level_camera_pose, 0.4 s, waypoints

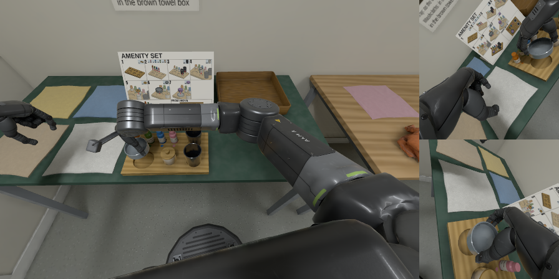R -266 470 327, 1 100 0, -74 1 67, 74, tips 14 -3 125, 24 86 126, 6 85 126, -10 43 56, -22 42 51. L -494 370 297, 0 100 0, -38 0 -92, 27, tips 15 -18 124, 16 -76 125, 6 -43 74, -10 -40 66, -21 -39 60. Base. Head -12 52. Camera 593, 1 80 60, 100 -1 0
R434617332501600500426501567074t500500500i500500500m500500500r500500500l500500500 L377593324500600500462500408027t500500500i500500500m500500500r500500500l500500500 B500500500 E500500

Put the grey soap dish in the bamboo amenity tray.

R433630332500600500425500567059t501522501i499490500m500488498l501499500 L377592324500600500462500408027r500499500 E502498
